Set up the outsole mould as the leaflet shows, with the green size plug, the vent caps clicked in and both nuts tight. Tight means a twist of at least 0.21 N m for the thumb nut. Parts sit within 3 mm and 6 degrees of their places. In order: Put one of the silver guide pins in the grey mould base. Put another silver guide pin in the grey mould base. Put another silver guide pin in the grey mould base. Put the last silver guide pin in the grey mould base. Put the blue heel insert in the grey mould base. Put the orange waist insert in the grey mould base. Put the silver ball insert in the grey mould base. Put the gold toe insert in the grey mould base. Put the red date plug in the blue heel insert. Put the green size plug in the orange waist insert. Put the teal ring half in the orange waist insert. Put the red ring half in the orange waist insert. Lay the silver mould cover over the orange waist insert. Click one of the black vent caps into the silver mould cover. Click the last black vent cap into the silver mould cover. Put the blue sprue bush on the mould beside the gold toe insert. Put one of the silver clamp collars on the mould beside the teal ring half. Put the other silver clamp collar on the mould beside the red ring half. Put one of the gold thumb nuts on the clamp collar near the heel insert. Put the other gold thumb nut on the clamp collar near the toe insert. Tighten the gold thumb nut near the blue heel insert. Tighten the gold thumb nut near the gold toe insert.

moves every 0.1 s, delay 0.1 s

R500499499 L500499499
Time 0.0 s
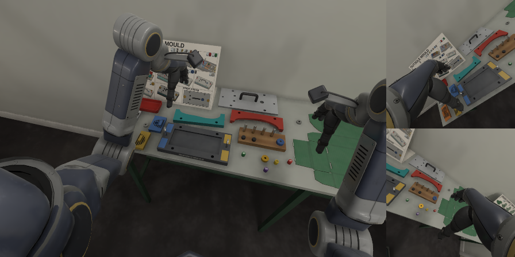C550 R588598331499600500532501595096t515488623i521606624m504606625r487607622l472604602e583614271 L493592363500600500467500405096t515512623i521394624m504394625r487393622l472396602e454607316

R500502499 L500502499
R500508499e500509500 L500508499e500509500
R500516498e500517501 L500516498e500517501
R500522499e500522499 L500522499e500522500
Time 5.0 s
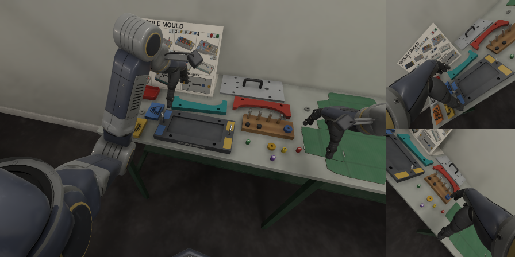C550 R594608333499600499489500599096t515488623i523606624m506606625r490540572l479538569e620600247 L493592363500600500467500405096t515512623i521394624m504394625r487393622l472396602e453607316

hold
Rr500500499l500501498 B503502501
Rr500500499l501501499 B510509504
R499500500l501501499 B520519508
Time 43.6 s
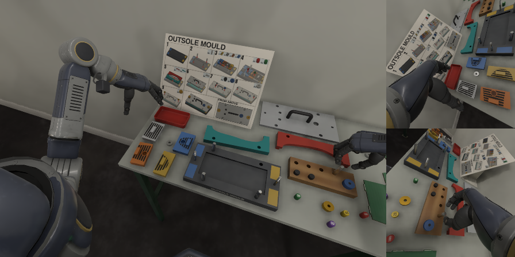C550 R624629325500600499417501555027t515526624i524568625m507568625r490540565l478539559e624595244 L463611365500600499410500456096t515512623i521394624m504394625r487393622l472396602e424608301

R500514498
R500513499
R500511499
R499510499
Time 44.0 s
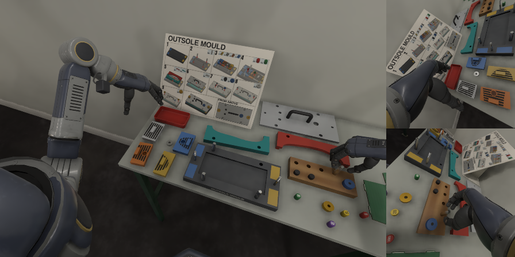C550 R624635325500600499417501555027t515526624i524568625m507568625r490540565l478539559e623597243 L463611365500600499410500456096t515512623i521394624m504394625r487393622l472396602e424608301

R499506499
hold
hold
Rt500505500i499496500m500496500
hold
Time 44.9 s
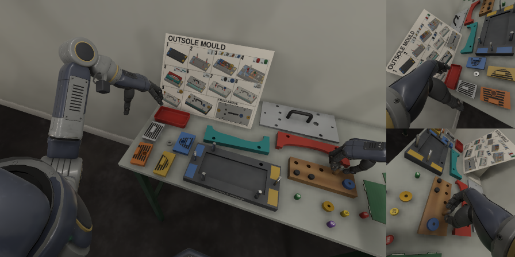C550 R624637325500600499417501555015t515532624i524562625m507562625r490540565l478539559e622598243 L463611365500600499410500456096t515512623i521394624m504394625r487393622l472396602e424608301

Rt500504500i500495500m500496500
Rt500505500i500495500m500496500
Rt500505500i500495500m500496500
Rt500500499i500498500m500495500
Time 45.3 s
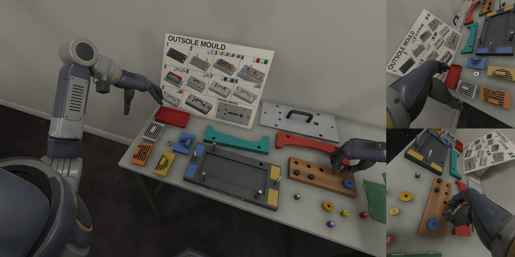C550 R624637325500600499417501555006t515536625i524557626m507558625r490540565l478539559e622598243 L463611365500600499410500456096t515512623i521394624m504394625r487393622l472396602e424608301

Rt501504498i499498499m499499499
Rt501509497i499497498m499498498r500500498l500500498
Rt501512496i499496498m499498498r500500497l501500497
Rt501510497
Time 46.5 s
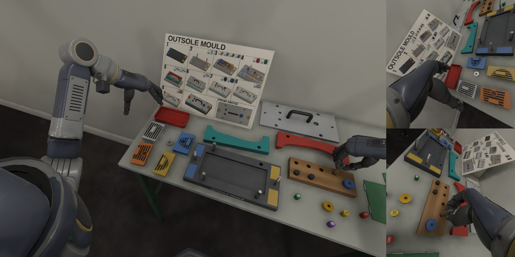C550 R623632325500600499417501555003t515538624i524556625m506556624r490541558l479540553e623597243 L463611365500600499410500456096t515512623i521394624m504394625r487393622l472396602e424608301

R465485503i498494498r499501499l500501499e498503500
R453488505e496506501
R449491505e494508504
R448495505r500502499e492509506
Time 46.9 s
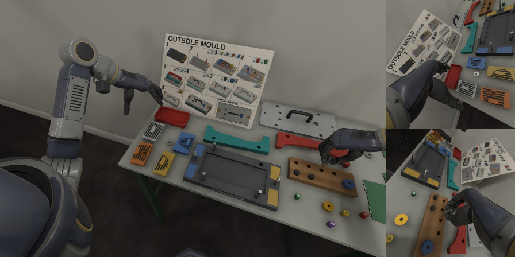C550 R607626327501600499417501555003t515538624i524557625m506556624r490542557l478542551e622598243 L463611365500600499410500456096t515512623i521394624m504394625r487393622l472396602e424608301

R448497506e491508509
R448499507e490508511
R447501507e490507513
R450503506e490507514
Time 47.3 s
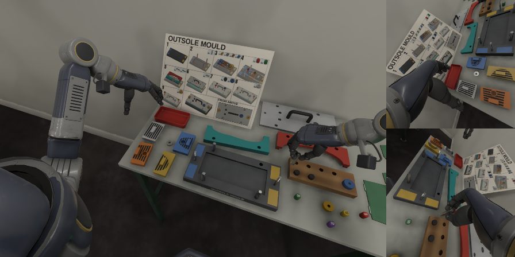C550 R584626329501600499417501555003t515538624i524557625m506556624r490543556l478542551e618602247 L463611365500600499410500456096t515512623i521394624m504394625r487393622l472396602e424608301

R455505505e489507513
R465507504e490506510
R477509502e493505505
R488508500
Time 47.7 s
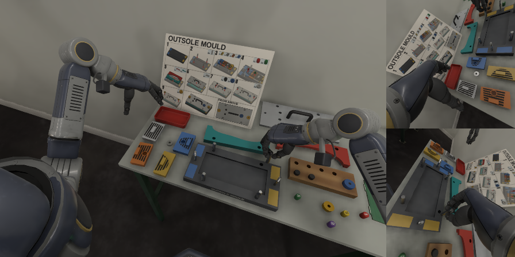C550 R566629331501600499417501555003t515538624i524556625m506556624r490543556l478542551e614605252 L464611365500600499410500456096t515512623i521394624m504394625r487393622l472396602e424608301

R496503499
hold
hold
hold
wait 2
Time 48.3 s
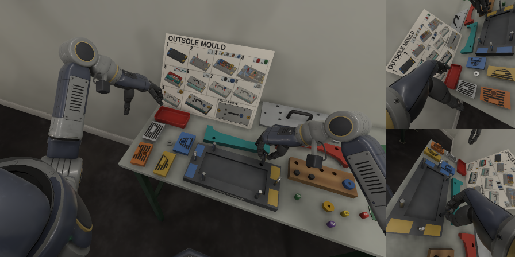C550 R564630331500600499417501555003t515538624i524556625m506556624r490543556l478542551e613606253 L463611365500600499410500456096t515512623i521394624m504394625r487393622l472396602e424608301

hold
R501500499
Rt500509497
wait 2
R500501499
R500503499
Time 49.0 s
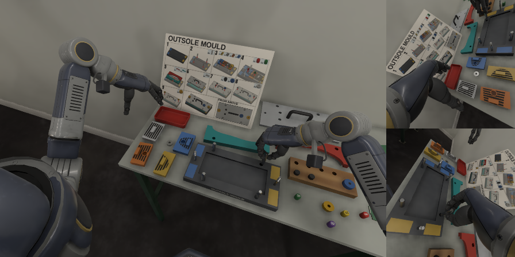C550 R564631331500600499417501555003t514539624i524556625m506556624r490543556l478542551e613606253 L463611365500600499410500456096t515512623i521394624m504394625r487393622l472396602e424608301

R500505499
R500505499
R500504499
R500503499
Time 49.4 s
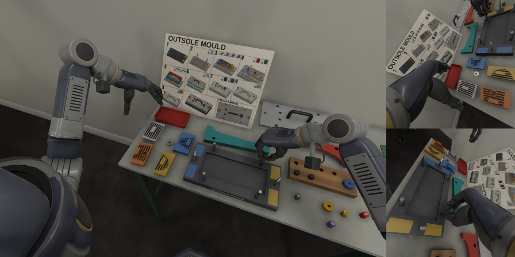C550 R564633332500600499417501555003t514539624i524556625m506556624r490543556l478542551e612607252 L463611365500600499410500456096t515512623i521394624m504394625r487393622l472396602e424608301

R500502499
hold
hold
hold
R500505498
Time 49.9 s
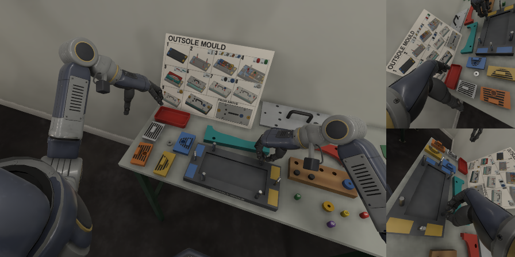C550 R564634332500600499417501555003t514539624i524556625m506556624r490543556l478542551e612607252 L463611365500600499410500456096t515512623i521394624m504394625r487393622l472396602e424608301

R500509497t501507498i499495498m500497499
R500507498t500502500i500498500m500499500
Rt500499500i500501500m500501500
Rt500498500i500502500m500502500
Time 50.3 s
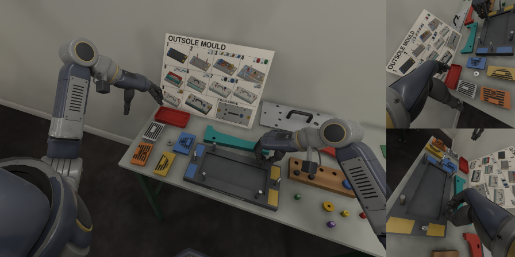C550 R564637331500600499417501555003t514538624i524556625m506556625r490543556l478542551e611609250 L463611365500600499410500456096t515512623i521394624m504394625r487393622l472396602e424608301

Rt500497500i500504500m500504500
Rt500496500i500504500m500505500
Rt501492500i500508500m500508500r500498503l500499501
Rr500499503l501498505
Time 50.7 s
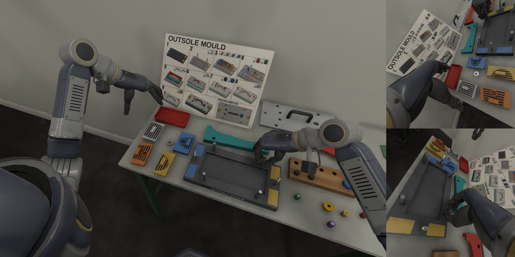C550 R564637331500600499417501555011t514535624i524560625m506560625r490543556l478542551e611609251 L463611365500600499410500456096t515512623i521394624m504394625r487393622l472396602e424608301

Rt501495500m500504501r500498506l500499504
Rt500497500r500499503l500499503
Rl500500502
Rr500500502
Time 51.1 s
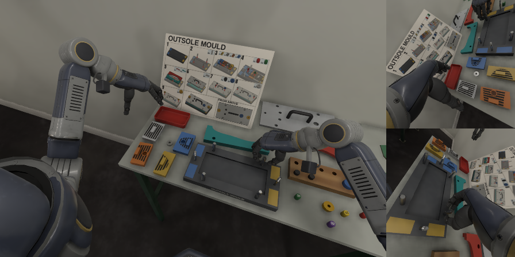C550 R564637331500600499417501555024t515527624i524567625m506567625r490541561l478540556e611609251 L463611365500600499410500456096t515512623i521394624m504394625r487393622l472396602e424608301

Rl501500502
Rr500500502
Rr500500502l500500502
R501498498r500500502
R501490498r500500502
R499482499
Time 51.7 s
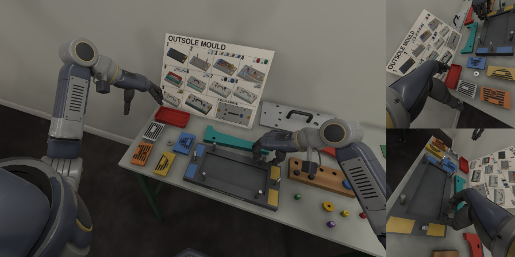C550 R564636331500600499417501555025t515527624i524567625m506567626r490541565l478540559e611609250 L463611365500600499410500456096t515512623i521394624m504394625r487393622l472396602e424608301

R494480501r500499501l501499501
R488481504501499501500
R475485509501497501500t501504499i499498499m500497499l501500500e498488522
R462489514500495500500t500502500i500498500m500498500
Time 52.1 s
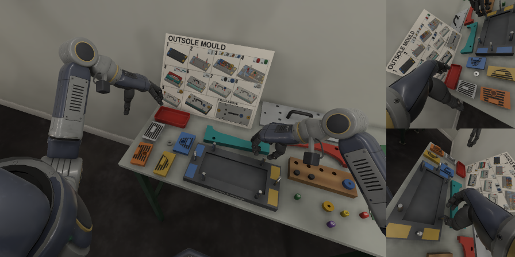C550 R560628333499600500416500554025t515527624i524567625m506567626r490540566l479539560e612606254 L463611365500600499410500456096t515512623i521394624m504394625r487393622l472396602e424608301

R455493516500494500500t500503500i500499500m500498499
R454496516501495501500t500500501i500499501m500499501
R454499516501495501500t500501500i500499500m500498500
R454501516501494501500t500506498i499497499m500496499r500501498l500500498e478490530
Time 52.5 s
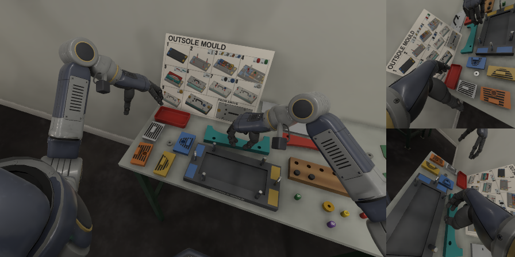C550 R541625340499600500412500547020t515529624i524565626m506564625r490540566l479539559e606601268 L464611365500600499410500456096t515512623i521394624m504394625r487393622l472396602e424608301

R454503516501494501500t500502500i500498500m500499500r500501500l500499500e476490528
R454506515501495501500t500505499i500497499m500498499r500500499l500500499e472492526
R454508516501495501500t501507498i500496499m500497498r500500497l500500498e469493524
R455510516501495501500t500498501i500501501m500501501r500500501l500500501e467493522
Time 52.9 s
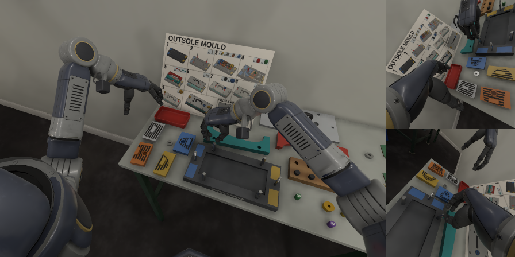C550 R520627347498600500408499539012t515534623i524561625m506561625r490540565l479539558e595596280 L464611365500600499410500456096t515512623i521394624m504394625r487393622l472396602e424608301

R460514514501495501500i500502501m501503501e468495517
R467517511501496501500r500500502l500500502
R479517507501497501500m500501500r500500501
R490515503
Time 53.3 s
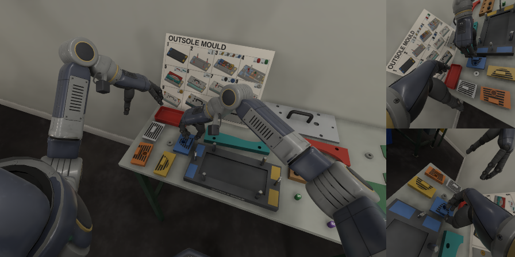C550 R503634353498600500406498533016t515531624i524563625m507563625r490540566l479539559e581594288 L464611365500600499410500456096t515512623i521394624m504394625r487393622l472396602e424608300

R497509501
hold
hold
R501499498
hold
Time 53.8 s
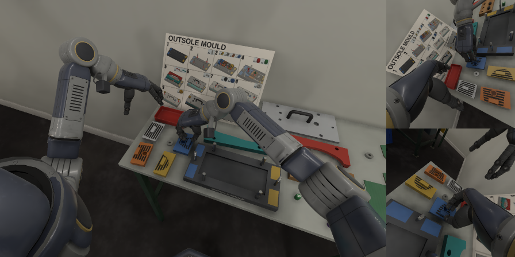C550 R501637354497600500405497532017t515531625i524563625m506563625r490540566l479539560e577595289 L464611365500600499410500456096t515512623i521394624m504394625r487393622l472396602e424608301

hold
R501506499
R501513500
R501515500
R501512499
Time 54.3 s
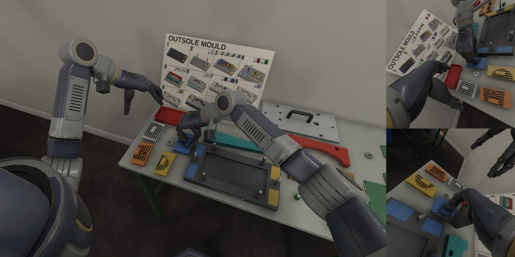C550 R502641354497600500405497532017t515531625i524563625m506563625r490540566l479539560e577596288 L464611365500600499410500456096t515512623i521394624m504394625r487393622l472396602e424608301

R501507498
hold
R501500499
Rt500505500i500497500m500496500
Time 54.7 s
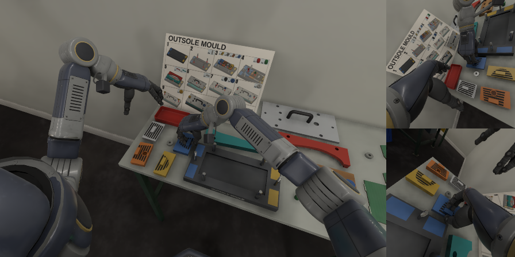C550 R502644354497600500405497532017t515531625i523563625m506563625r490540566l479539560e577598287 L464611365500600499410500456096t515512623i521394624m504394625r487393622l472396602e424608301

Rt500506500i500496500
Rt500506500i500495500m500495500
Ri500497500m500501500
Rt501513495i499494498m500494497r500500499l500500499
